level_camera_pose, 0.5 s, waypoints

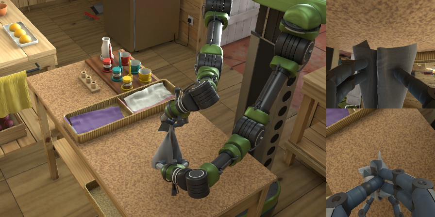R 69 913 1090, -8 88 46, 99 1 16, 0, tips 0 -6 142, 12 7 144, -12 7 144. L 70 1061 1027, -2 50 87, -100 -5 0, 41, tips 0 30 146, 12 -28 147, -12 -28 147. Base. Camera 1183, 2 61 79, 100 -3 0
R517728522492588546599501516000t500500500i500500500m500500500 L517765507498550587400495500041t500500500i500500500m500500500 B500500500

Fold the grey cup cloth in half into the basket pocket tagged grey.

Rt500511495i500489495m500489495 L518762501498550587400495501055t500507500i500493500m500493500
